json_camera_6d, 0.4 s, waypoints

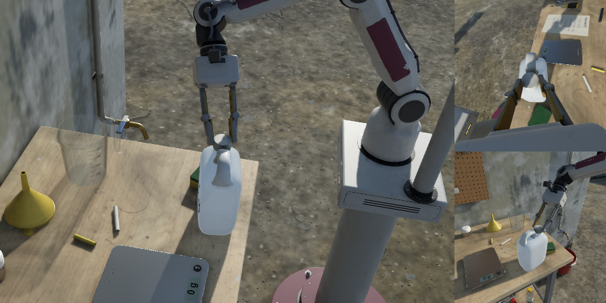R -12 -35 1321, 9 99 -8, -97 7 -23, 39. Camera 1033, 9 -76 -64
{"arm": {"position": [-0.012, -0.035, 1.321], "rotation": [0.218, -0.094, -0.971, -0.971, 0.075, -0.225], "gripper": 0.039}}

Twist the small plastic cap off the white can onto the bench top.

{"arm": {"position": [-0.017, -0.028, 1.324], "rotation": [0.513, -0.161, -0.843, -0.769, 0.349, -0.535], "gripper": 0.029}}
